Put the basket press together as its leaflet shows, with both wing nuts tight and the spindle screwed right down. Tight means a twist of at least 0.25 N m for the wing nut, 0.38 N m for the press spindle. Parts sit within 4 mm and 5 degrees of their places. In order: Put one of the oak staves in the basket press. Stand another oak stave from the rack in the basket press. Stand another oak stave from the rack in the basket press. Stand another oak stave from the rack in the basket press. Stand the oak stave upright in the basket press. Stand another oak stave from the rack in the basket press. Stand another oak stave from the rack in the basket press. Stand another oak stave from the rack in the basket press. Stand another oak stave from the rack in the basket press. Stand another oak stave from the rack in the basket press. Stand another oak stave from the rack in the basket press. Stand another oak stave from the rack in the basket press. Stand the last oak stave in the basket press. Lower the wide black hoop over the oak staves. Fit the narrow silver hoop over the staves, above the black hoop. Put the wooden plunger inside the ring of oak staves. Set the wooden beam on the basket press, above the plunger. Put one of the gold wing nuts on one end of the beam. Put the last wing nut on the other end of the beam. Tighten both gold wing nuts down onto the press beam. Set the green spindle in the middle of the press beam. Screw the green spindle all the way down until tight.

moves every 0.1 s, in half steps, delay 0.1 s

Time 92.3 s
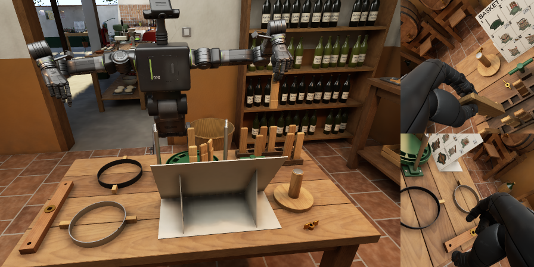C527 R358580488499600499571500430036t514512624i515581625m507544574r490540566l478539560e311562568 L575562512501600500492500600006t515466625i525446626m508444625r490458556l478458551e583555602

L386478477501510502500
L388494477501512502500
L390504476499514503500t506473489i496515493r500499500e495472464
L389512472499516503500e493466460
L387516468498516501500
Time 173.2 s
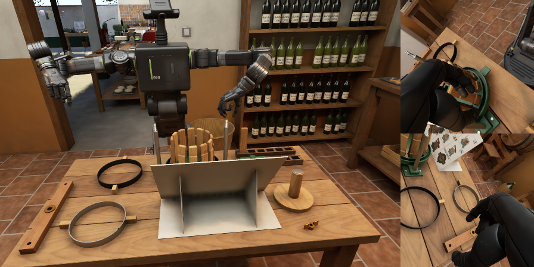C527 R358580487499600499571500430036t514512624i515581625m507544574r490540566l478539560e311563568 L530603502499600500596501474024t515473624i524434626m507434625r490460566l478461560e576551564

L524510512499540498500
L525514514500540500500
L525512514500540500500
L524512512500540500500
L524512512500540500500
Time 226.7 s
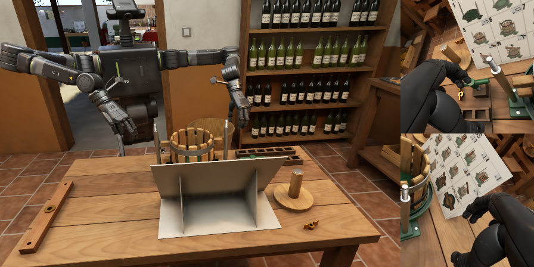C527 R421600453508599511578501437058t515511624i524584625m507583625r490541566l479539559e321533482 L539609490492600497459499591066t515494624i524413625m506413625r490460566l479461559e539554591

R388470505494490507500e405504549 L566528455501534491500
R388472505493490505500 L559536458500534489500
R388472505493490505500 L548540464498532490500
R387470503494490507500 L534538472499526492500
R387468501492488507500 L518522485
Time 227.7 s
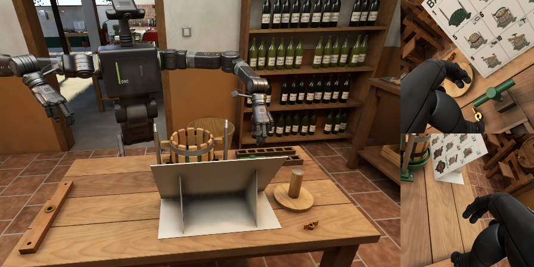C527 R365585452500600499586499449058t515511624i524584625m507583625r490541566l479539559e282548512 L557620478500600500491500600066t515494624i524413625m506413625r490460566l479461559e537558576

R405470487
R424476491
R457486495
hold
R500498500 L500498500
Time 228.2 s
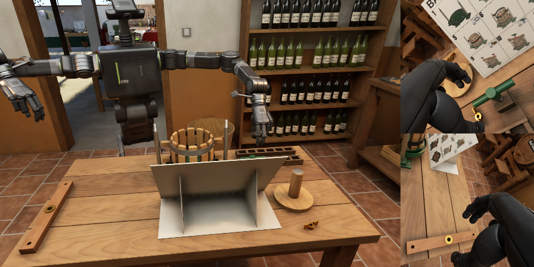C527 R346579450500600499586500449058t515511624i524584625m507583625r490541566l479539559e278552518 L556620478500600500491500600066t515494624i524413625m506413625r490460566l479461559e537558576

hold
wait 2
R498498501
L498498501
hold
hold
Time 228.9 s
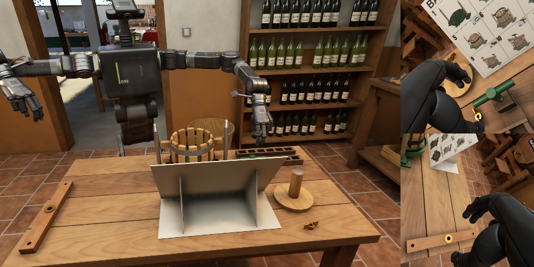C527 R346579449499600499586500449058t515511624i524584625m507583625r490541566l479539559e279552518 L556620478500600500491500600066t515494624i524413625m506413625r490460566l479461559e537558576

hold
B501503498
B504511493
B510524485
B516536477
B521546469
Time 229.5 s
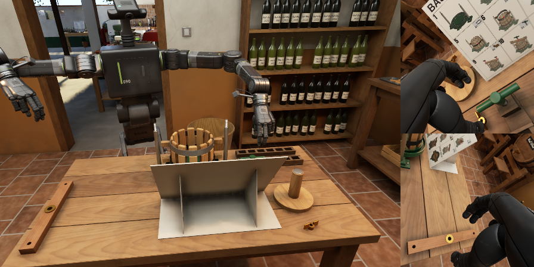C527 R349579452500600499584500446058t515511624i524584625m507583625r490541566l479539559e286552522 L560619472501600500495501600066t515494624i524413625m506413625r490460566l479461559e546559570

R512498498 B524554464
B526558462
B526560461
B527559460
B525555462
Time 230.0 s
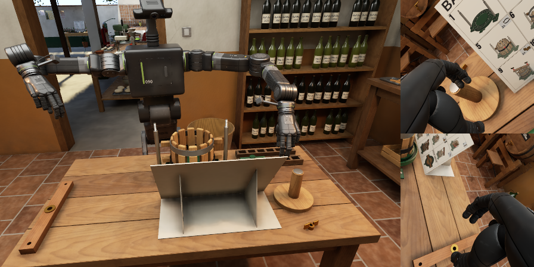C527 R366579456499600499576500435058t515511624i524584625m507583625r490541566l479539559e311552536 L577620447500600500509500600066t515494624i524413625m506413625r490460566l479461559e576558547

B521548468
B517540474
B512528482
B507515490
hold
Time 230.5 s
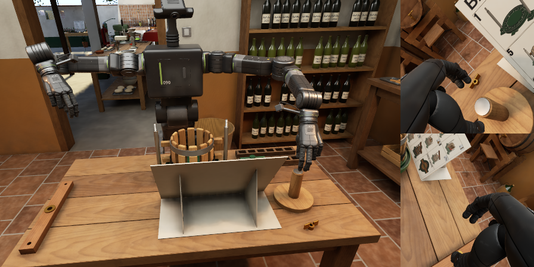C527 R377579458499600500570501429058t515511624i524584625m507583625r490541566l479539559e328552542 L587621431500600500517500599066t515494624i524413625m506413625r490460566l479461559e592558531

hold
hold
hold
hold
hold
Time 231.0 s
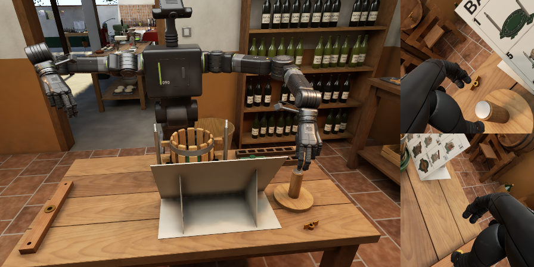C527 R375579458499600500570500429058t515511624i524584625m507583625r490541566l479539559e327552542 L585620431500600500517500599066t515494624i524413625m506413625r490460566l479461559e592558531

hold
hold
hold
L500520506
L501540508
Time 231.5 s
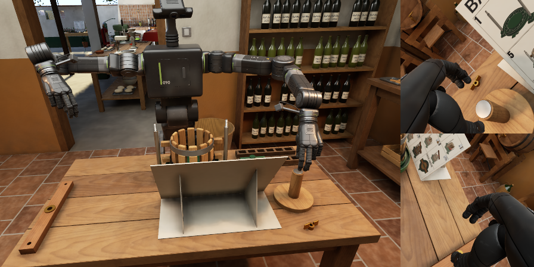C527 R375579458499600500570500429058t515511624i524584625m507583625r490541566l479539559e328552542 L585621431500600500517500599066t515494624i524413625m506413625r490460566l479461559e592559531

L503552507
L501544504
L500542504
L499536503
L499524503
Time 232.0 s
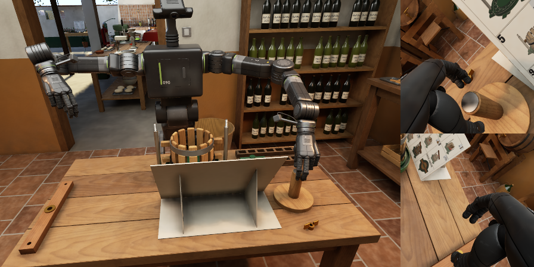C527 R376579458499600500570500429058t515511624i524584625m507583625r490541566l479539559e328552542 L586633433500600500517500599066t515494624i524413625m506413625r490460566l479461559e592564531

hold
hold
hold
L503498501t500494500i500506500m500506500
L504500500t500488500i500512500m500511500
L503500501502500499500t500488500i500512500m500512500
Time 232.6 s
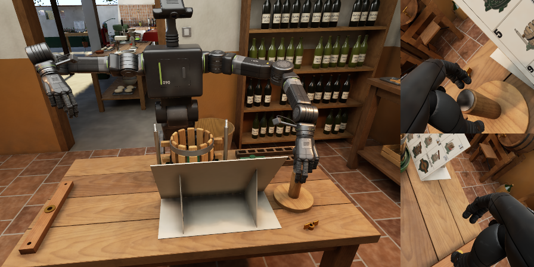C527 R376579458499600500570500429058t515511624i524584625m507583625r490541566l479539559e328552542 L586635433500600500517500599055t515488624i524419625m506419625r490460566l479461559e591564531

Lt500489500i500512500m500512500
L500498500t500490500i500512500m500512500
Lt500491500i500511500m500511500
Lt501494499i499503499m500502499r500500499
Lt502475492i498510496m500509495r500500497l500499498
Lt505459483i497518493m499517491l501500497
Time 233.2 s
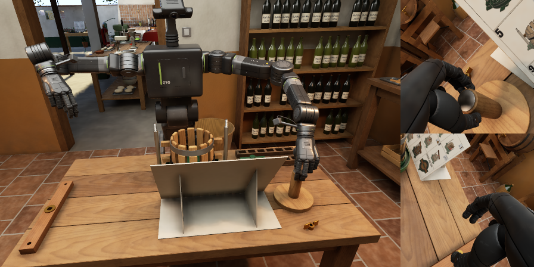C527 R375579458499600500570500429058t515511624i524584625m507583625r490541566l479539559e328552542 L586635432501600501517499599035t515480625i524430626m506430626r490460566l479461559e591564530

L501494502t505456481i497522493m499520491r500500497l501499497
L498476501t505456480i497525492m499523491r500500497l501499498
L497454499r500500497l500500498
L497440499i497526491m500523490r500500497l500500498
L498442501r500500497l500500498e505476507
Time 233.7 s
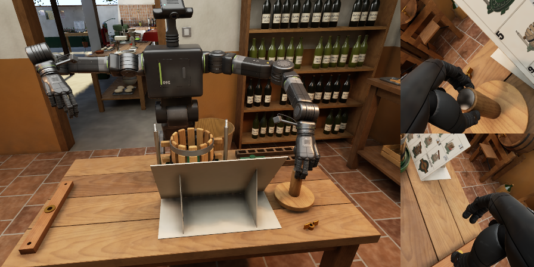C527 R376579458499600500570500429058t515511624i524584625m507583625r490541566l479539559e328552542 L586630433501600501517499599032t515477624i524430625m506431625r490460561l479460555e592562531

L498462501e502482506
Li496525491r500499497l500499498e500490500
L501496502
hold
Lr499499499l500499499
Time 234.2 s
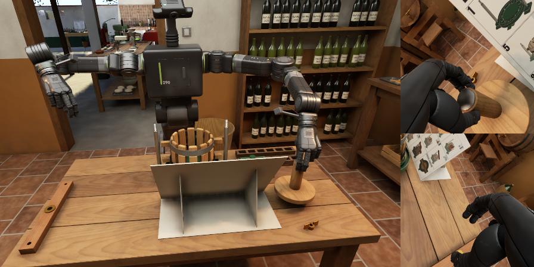C527 R376579458499600500570500429058t515511624i524584625m507583625r490541566l479539559e328552542 L586624433501600501517499599032t515477624i525431625m508431625r491459557l479459552e592560532

hold
L500480506
L502452516t506456479r500499499
L497424525
L488408530
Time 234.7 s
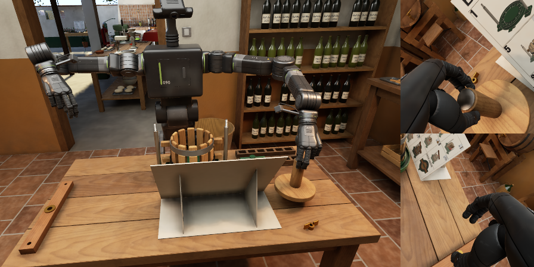C527 R376579458499600500570500429058t515511624i524584625m507583625r490541566l479539559e328552542 L586619434501600501517499599032t515477624i525431625m508431625r490458556l478458551e594557535

L477402530
L470400527
L460404524
Re502500499 L450410521e502470510
L438414517500502500500t507456479e498470501
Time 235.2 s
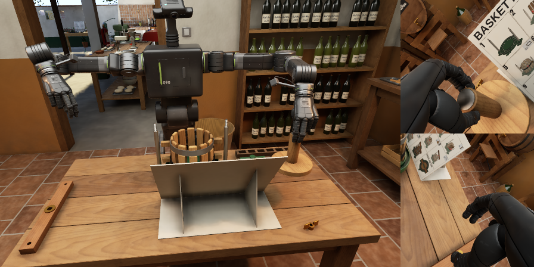C527 R376579458499600500570500429058t515511624i524584625m507583625r490541566l479539559e328552542 L579595441501600500517500599032t515477624i525431625m508431625r490457556l478458551e596550542

L429420517e495474493
L423426517500504500500e493476488
L418432516500506500500e491472487
L414436516500510500500
L414448520503514501500
